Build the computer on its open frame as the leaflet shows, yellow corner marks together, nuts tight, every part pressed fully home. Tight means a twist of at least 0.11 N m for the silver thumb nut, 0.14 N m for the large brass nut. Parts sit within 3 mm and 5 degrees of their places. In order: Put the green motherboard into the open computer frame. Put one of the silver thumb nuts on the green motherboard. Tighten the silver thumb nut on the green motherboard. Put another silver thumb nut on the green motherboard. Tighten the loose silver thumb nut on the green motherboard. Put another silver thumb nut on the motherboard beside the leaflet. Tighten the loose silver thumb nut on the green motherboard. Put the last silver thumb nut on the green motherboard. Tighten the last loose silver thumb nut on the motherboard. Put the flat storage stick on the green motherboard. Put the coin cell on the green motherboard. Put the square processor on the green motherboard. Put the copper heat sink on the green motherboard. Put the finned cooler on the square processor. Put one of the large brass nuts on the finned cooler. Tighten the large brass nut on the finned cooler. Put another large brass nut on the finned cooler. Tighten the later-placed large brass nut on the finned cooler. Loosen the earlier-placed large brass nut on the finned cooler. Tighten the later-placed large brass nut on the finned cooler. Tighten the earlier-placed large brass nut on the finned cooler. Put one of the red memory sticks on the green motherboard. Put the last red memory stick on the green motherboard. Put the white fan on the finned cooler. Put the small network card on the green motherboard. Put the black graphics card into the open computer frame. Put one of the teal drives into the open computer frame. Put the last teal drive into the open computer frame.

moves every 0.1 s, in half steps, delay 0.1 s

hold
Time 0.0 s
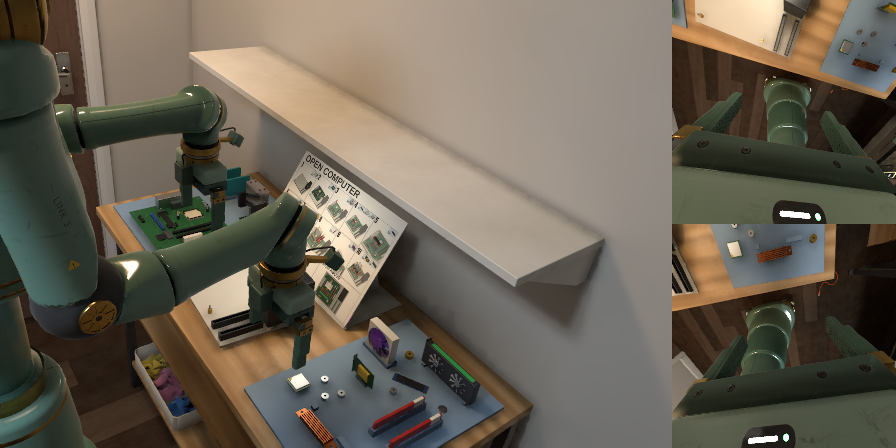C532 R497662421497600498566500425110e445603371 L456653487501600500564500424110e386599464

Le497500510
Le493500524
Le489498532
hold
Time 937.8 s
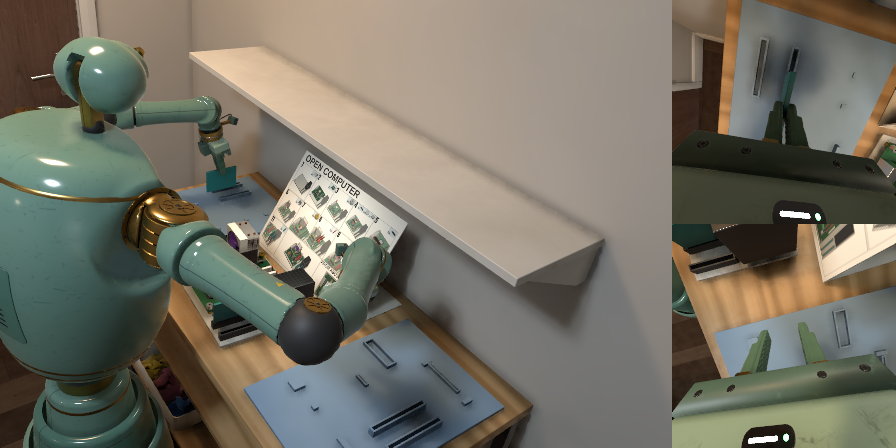C532 R524706488483595526581499558039e508640405 L439715649520597516561500421006e360659611

L490484420
L490484420
L491484418
L493482417
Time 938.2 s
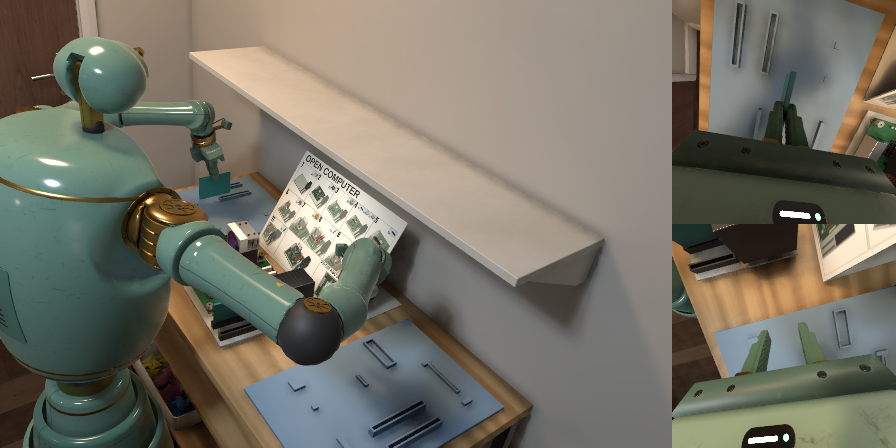C532 R524706488483595526581499558039e508640405 L437711631520597515561499421006e353658611

L501472422498502501500
L509462430
L515456434
L516452433499502503500
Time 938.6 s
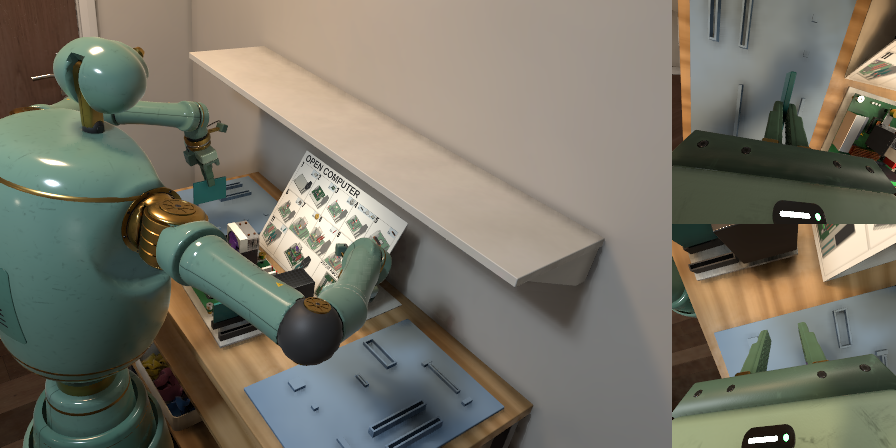C532 R524706487483595526581499558039e508640405 L437705615520597515561499421006e351655612

L516452433
L517452435498502501500
L515454436498502501500
L515456436499502503500
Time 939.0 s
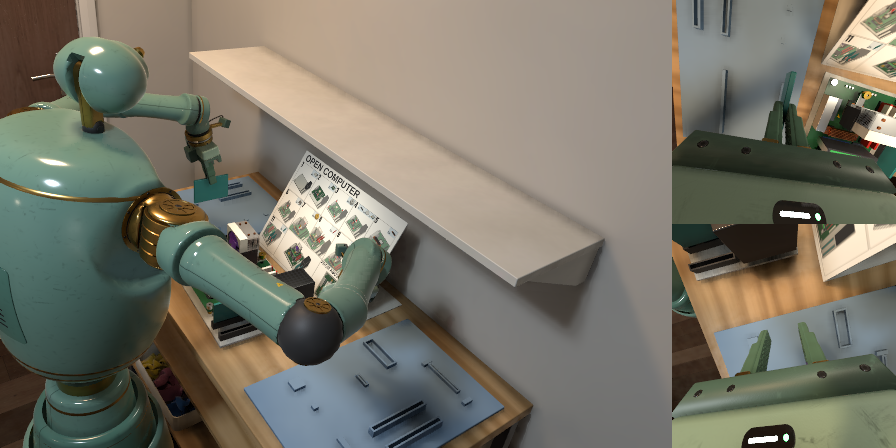C532 R524706488483595526581499558039e508640405 L441695601520597514560499420006e358649613

L516454438
L518456437498502501500
L527474433
L537490429
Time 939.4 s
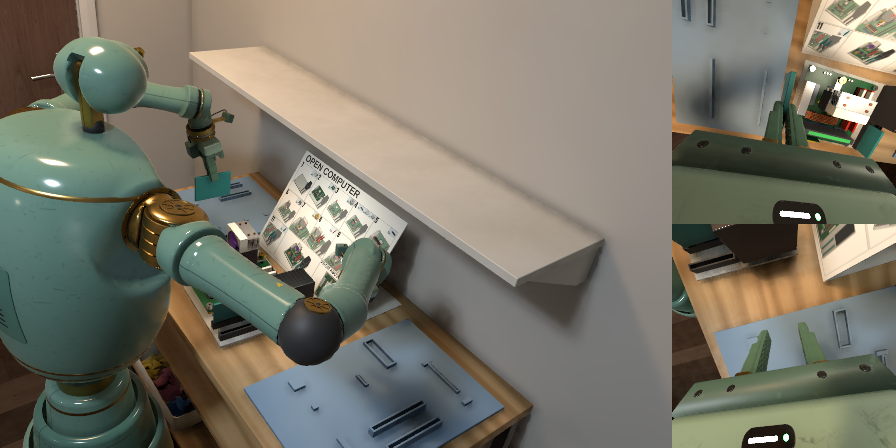C532 R524706487483595526581499558039e508640405 L444686587519597513559500419006e367640613

L542498427500502500500
L542500427
L540500428e571494474
L538500427499502498500
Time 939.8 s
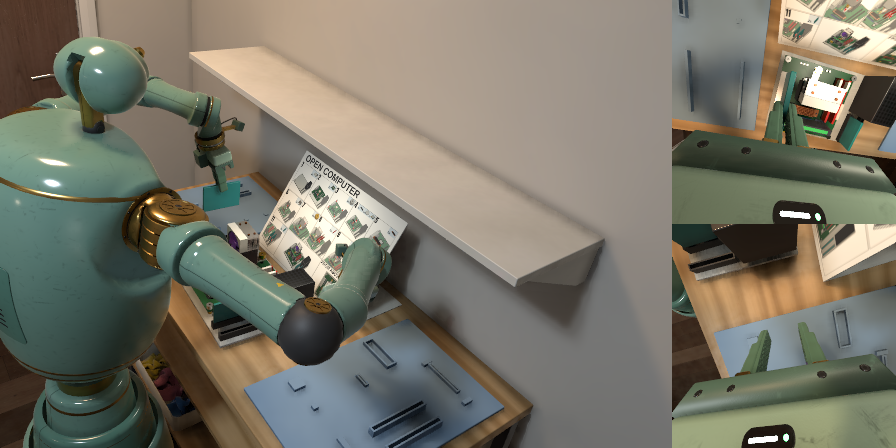C532 R524706487483595526581499558039e508640405 L453685571519597513558500419006e383636609

L538500427
L538498427500502500500
L538498427498502501500
L536498428497502499500e560496457
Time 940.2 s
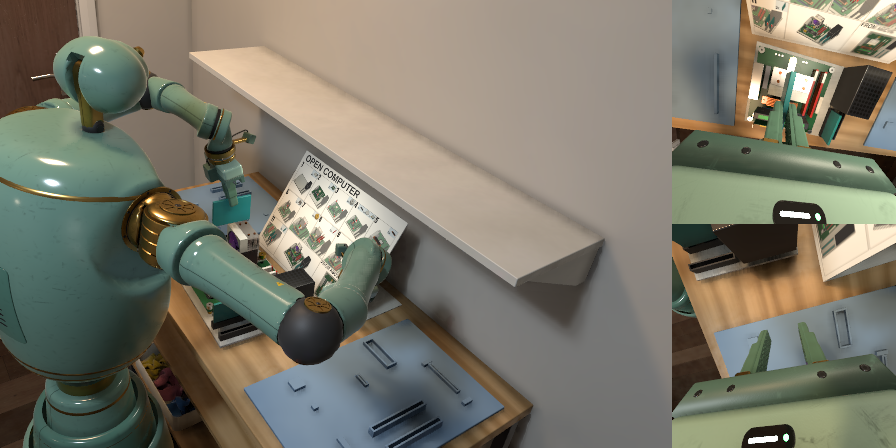C532 R524706488483595526581499558039e508639405 L462685555519597513557500418006e399633602

L536498428499502498500
L534500428
L524508424499502498500
L510518423e545510452
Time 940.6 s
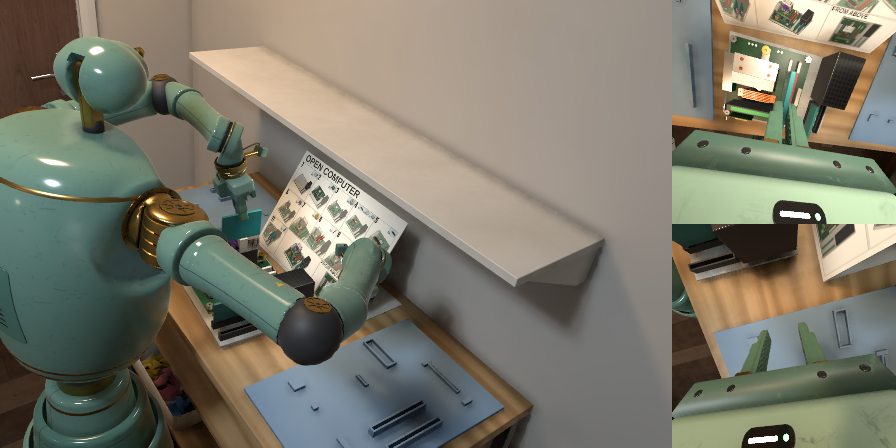C532 R524706488483595526581499558039e508640405 L470685539519597513556500417006e412631591

L504524423501502497500
L506526422
L507524420
L504526419
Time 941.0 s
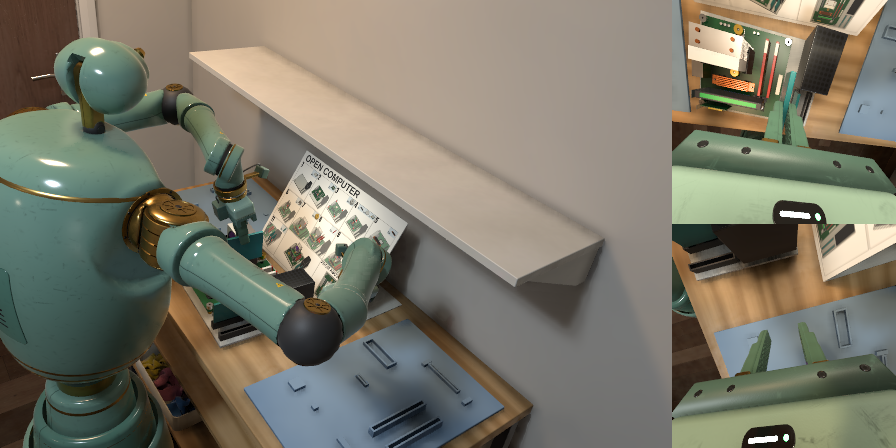C532 R524706488483595526581499558039e508640405 L472690522520597513556500417006e422632579

L505526421499502498500e533518437
L505526427
L505532453
L505540481
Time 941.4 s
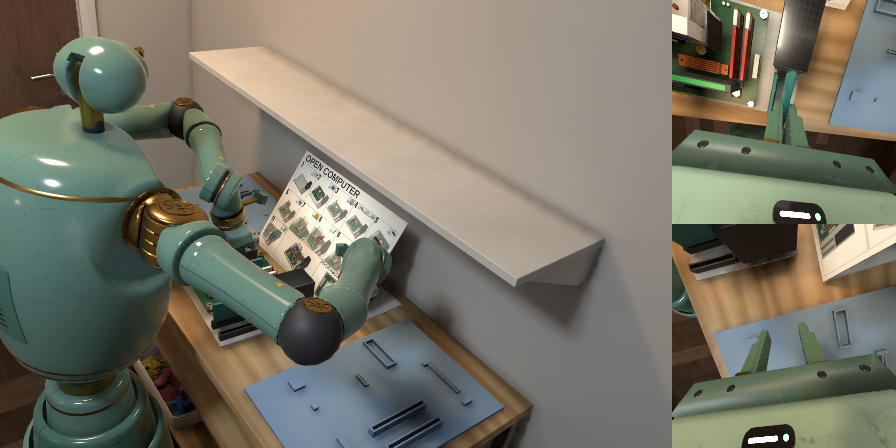C532 R524706488483595526581499558039e508640405 L474696505520597513555500417006e430635565

L506544493e503542492
L504542494e500564494
L501534493e498564494
L500524496e496548495
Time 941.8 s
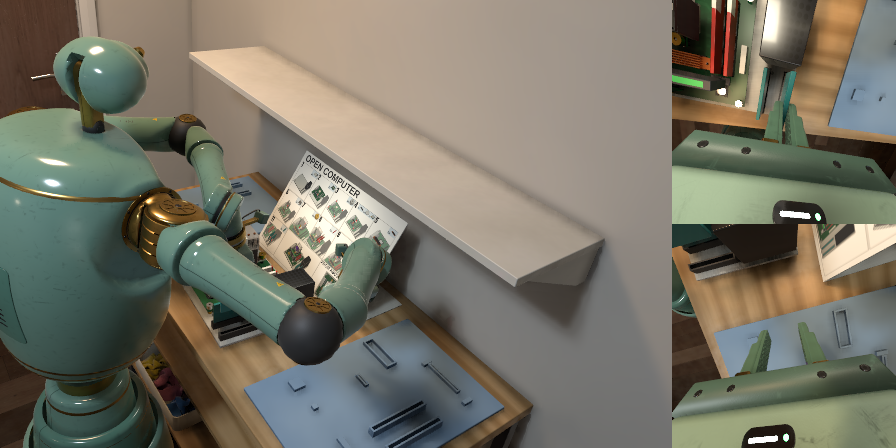C532 R524706488483595526581499558039e508640405 L475705502520597513555500416006e431645562

L500520500
L499522503
L498522501
L500520500
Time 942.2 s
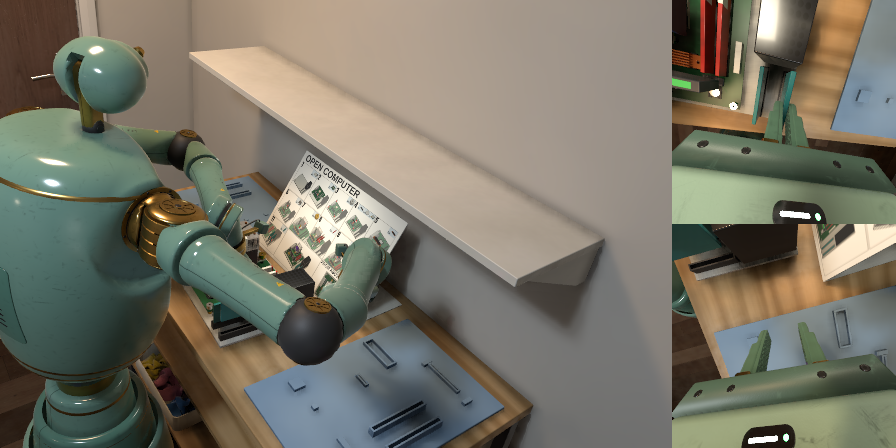C532 R524706487483595526581499558039e508640405 L475711501520597513555500416006e430652562

L500520500
L498518501
L498510501
hold
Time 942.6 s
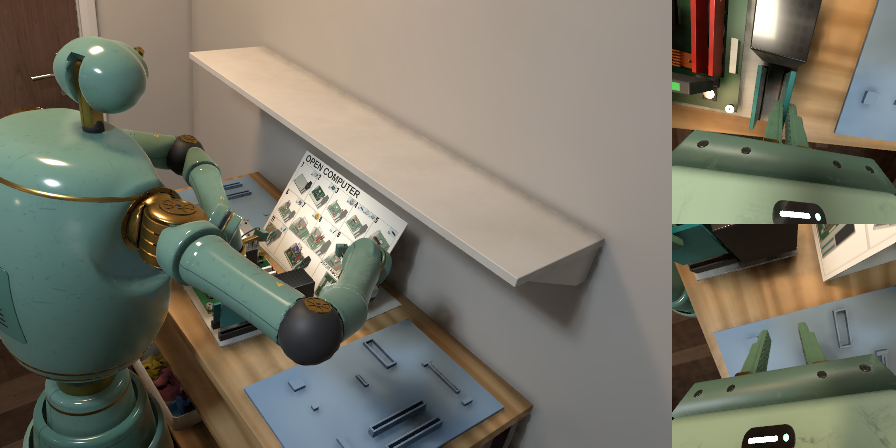C532 R524706487483595526581499558039e508640405 L475716501520597513555500416006e430655561

hold
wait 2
L498506501
L498512501
L498512501499498498500
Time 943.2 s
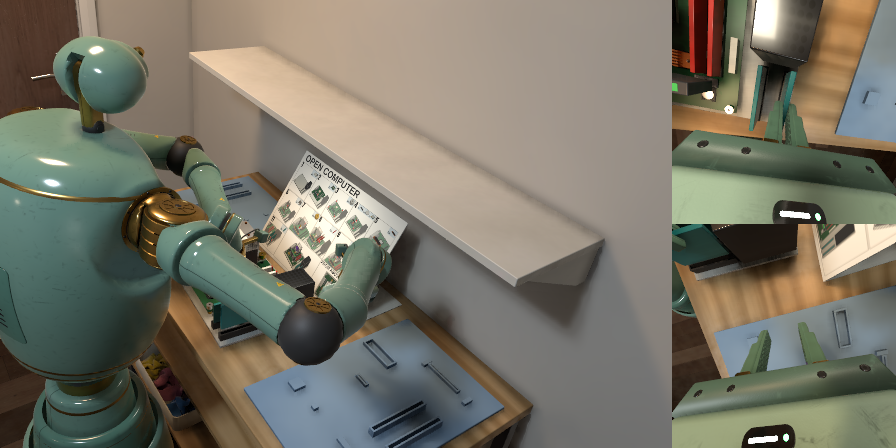C532 R524706487483595526581499558039e508640405 L475717501520597513555499416006e429656562

L498510501
L499506498
L499502498
hold
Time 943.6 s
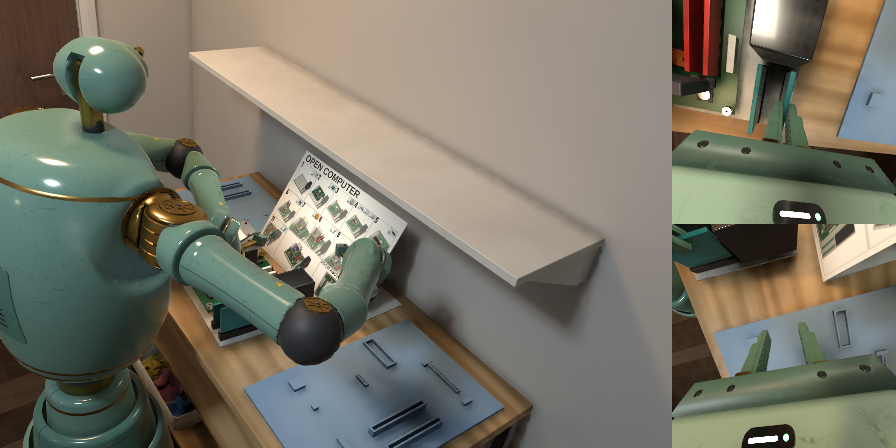C532 R524706487483595526581499558039e508640405 L475719502521597513556499417006e429658562

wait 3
L498500501
L498502501
L500504500
L500504500
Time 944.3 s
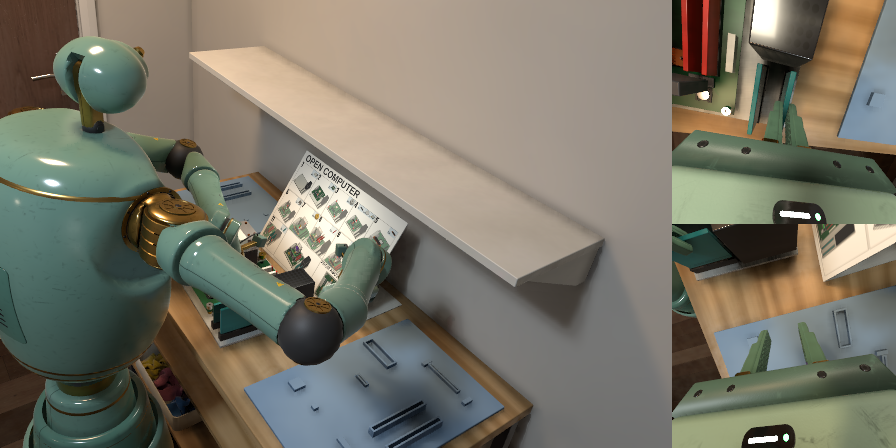C532 R524706487483595526581499558039e508640405 L475719502521597513556499417006e429658562

L500504500502500499500
L500504500
L498504501
L497504499
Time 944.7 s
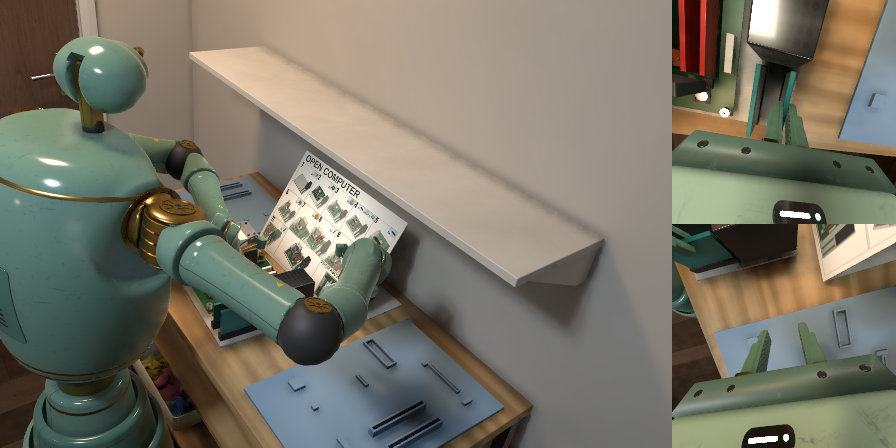C532 R524706487483595526581499558039e508640405 L475721502521597513556499417006e429658561

hold
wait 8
L498500501
L498502501
L498504501
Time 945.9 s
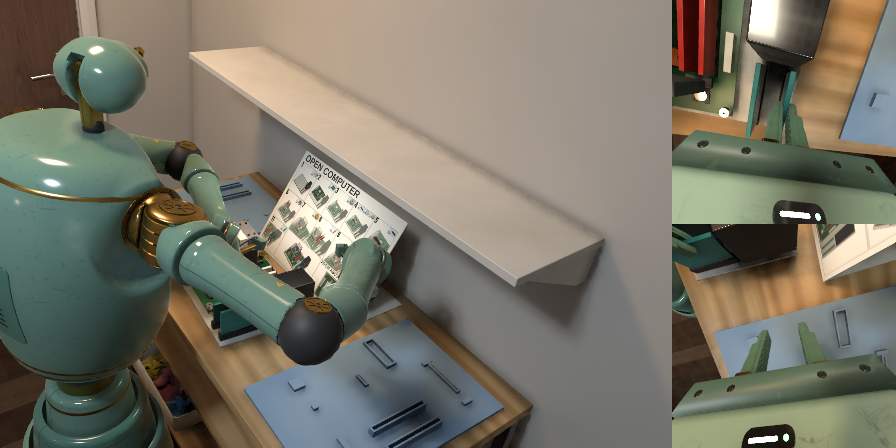C532 R524706487483595526581499558039e508640405 L475721502522597513555499417006e429659561

L498506501e498512501
L498506501
L498504501
L498504501
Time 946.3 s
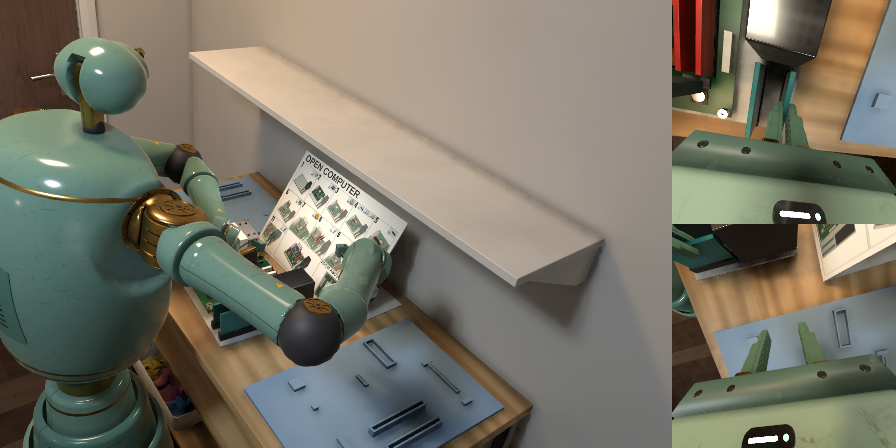C532 R524707487483595526581499558039e508640405 L475723502522597513555499417006e429661561

L498506501
L498506501
L498504501
L498506501
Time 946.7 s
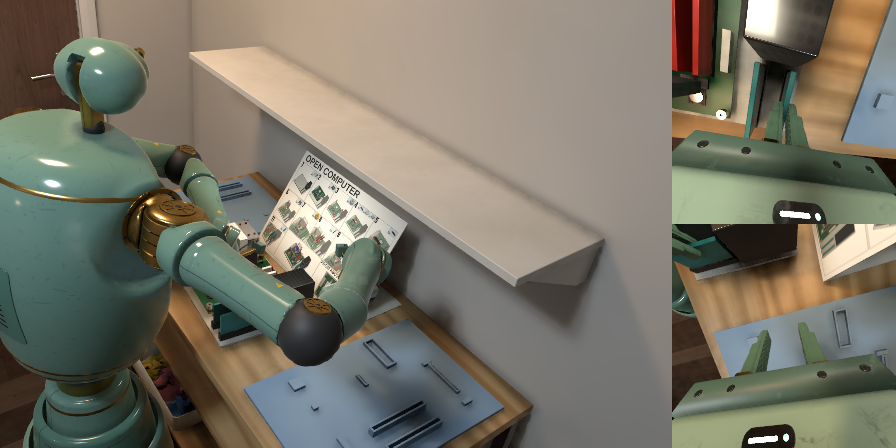C532 R524706487483595526581499558039e508640405 L475724502522597513555499417006e428661561

L498508501
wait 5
L498508501
L498510501
L498512501
L498514501
hold
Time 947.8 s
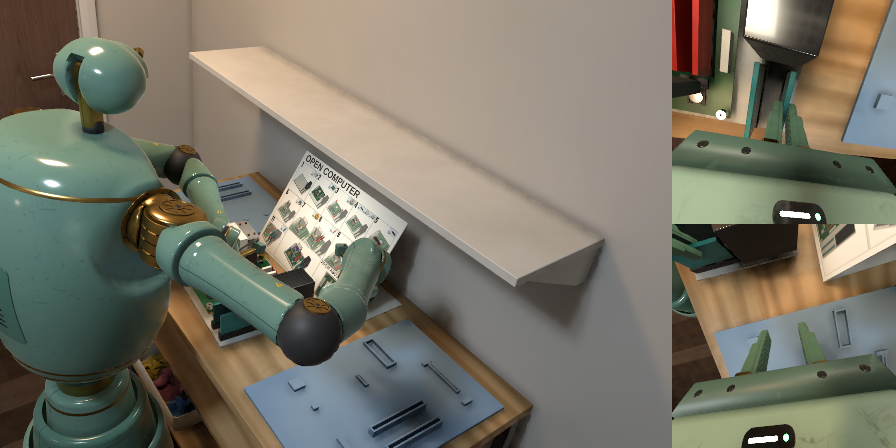C532 R524706487483595526581499558039e508640405 L475724502522597513555499417006e428662561

L496516501
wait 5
L498514501
L498512501
L498508501
L498506501
L497504499
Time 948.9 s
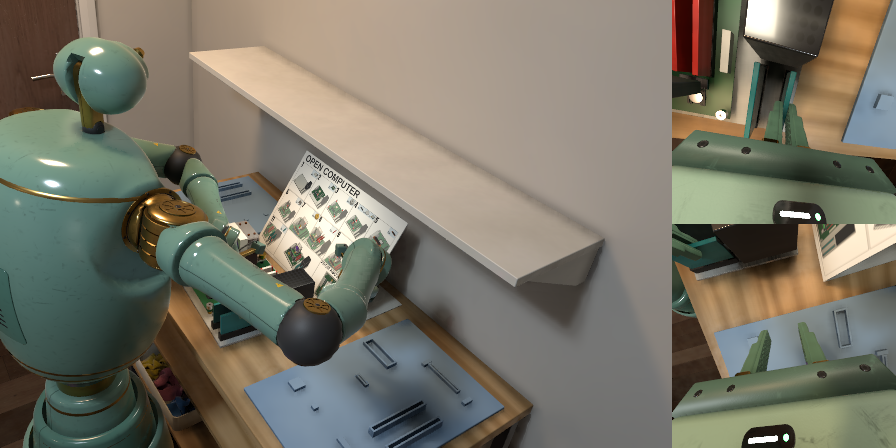C532 R524706487483595526581499558039e508640405 L475724502522597514555499417006e428661561

L497502499
L497500499
L497498499
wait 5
L497498499498500501516
hold
L498500501
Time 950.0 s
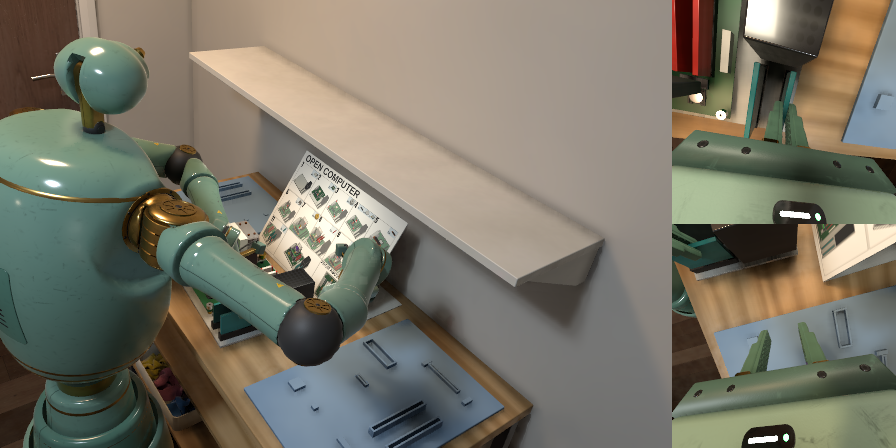C532 R524706487483595526581499558039e508640405 L475724501522597513555499417016e428661561

hold
hold
hold
L501464502
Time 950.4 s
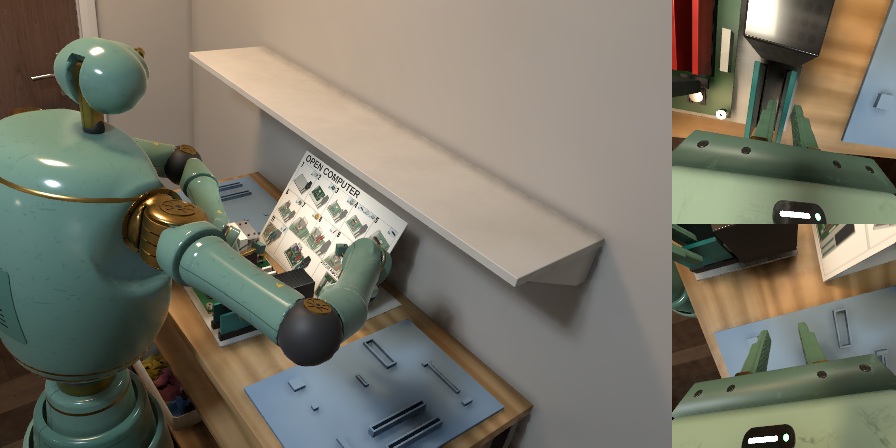C532 R524706487483595526581499558039e508640405 L475724502522597513555499417022e428661561

L500430504500500500509
L498428518
L499440530501500502510
L500446537e493468531
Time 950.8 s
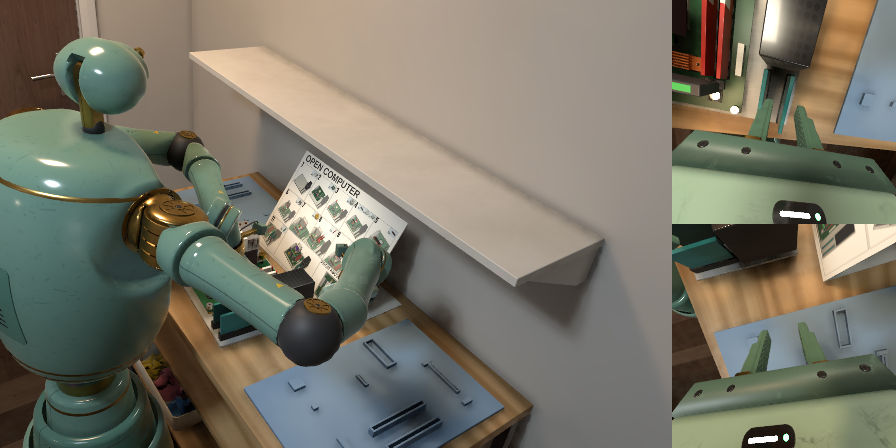C532 R524706487483595526581499558039e508640405 L475711504522597513555498417041e429654564

L500448539500500500509
L500450537
L498450539502500499509
L495458552501500502500
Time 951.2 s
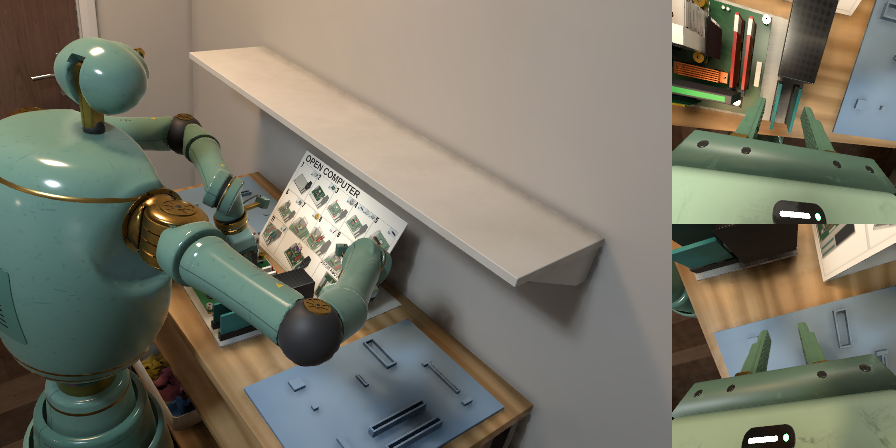C532 R524706487483595526581499558039e508640405 L475700513522597513555498417059e427646571

L490466562501500502508e472484548
L488470567501498502500
L488468567499498503509
L488466567
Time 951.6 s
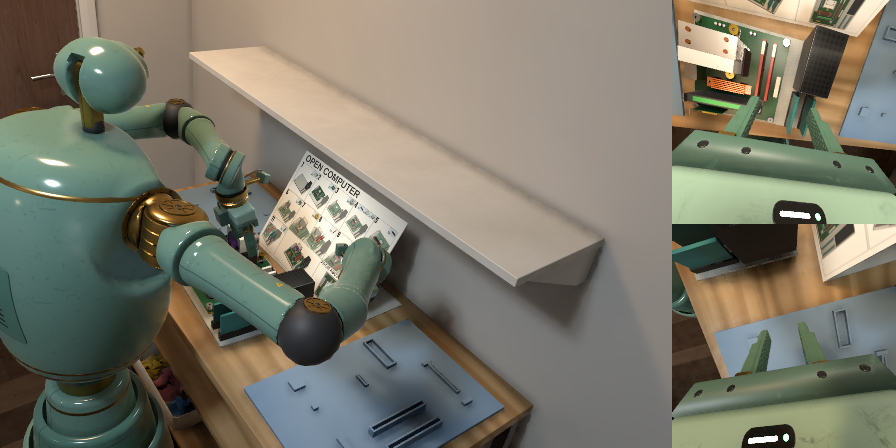C532 R524706488483595526581499558039e508640405 L473692526521597513556499417076e421641581

L490466566501500502504
L493472552501500502500
L496482534e483496517
L498492518
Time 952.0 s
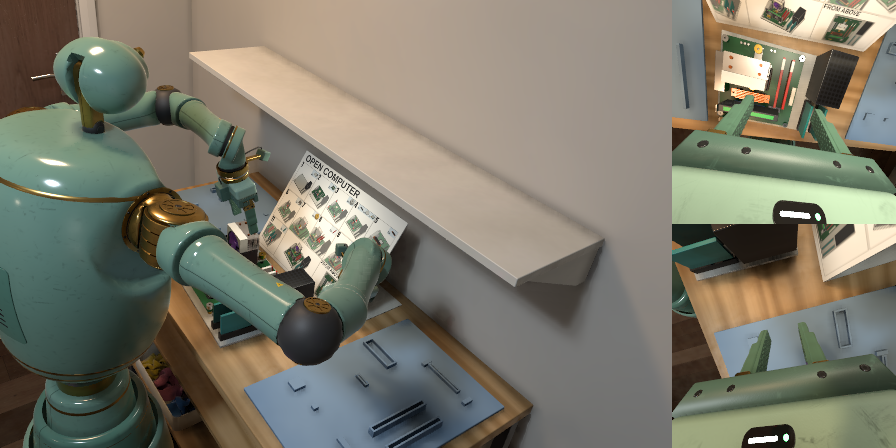C532 R524706488483595526581499558039e508640405 L471685539520597512556499417080e413637590

hold
hold
hold
hold
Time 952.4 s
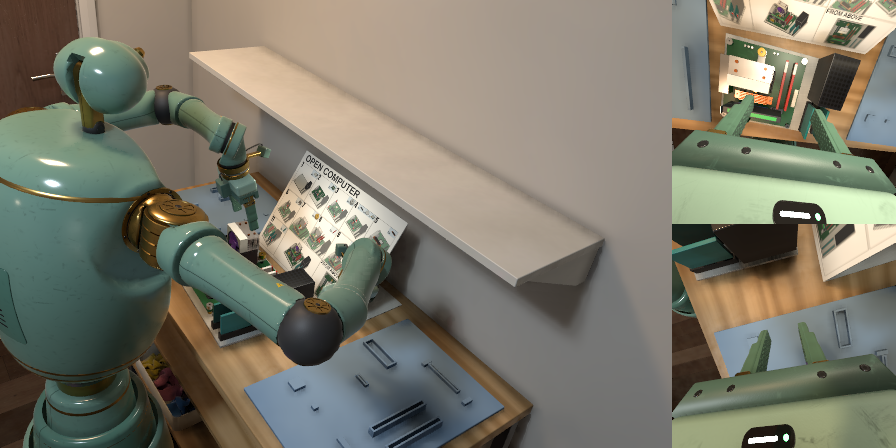C532 R524706487483595526581499558039e508640405 L471685540520597512556499417080e412638592

hold
hold
hold
hold
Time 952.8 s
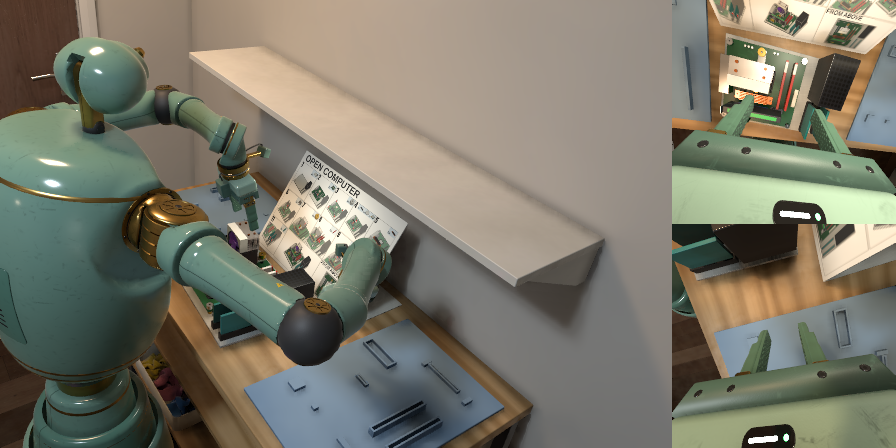C532 R524706487483595526581499558039e508640405 L471685540520597512556499417080e412638592

hold
hold
hold
hold
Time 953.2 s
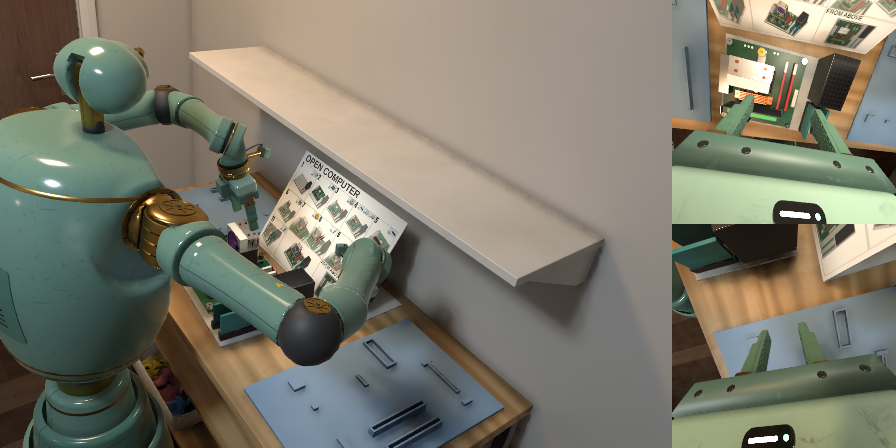C532 R524706487483595526581499558039e508640405 L471685540520597512556499417080e412638592

done
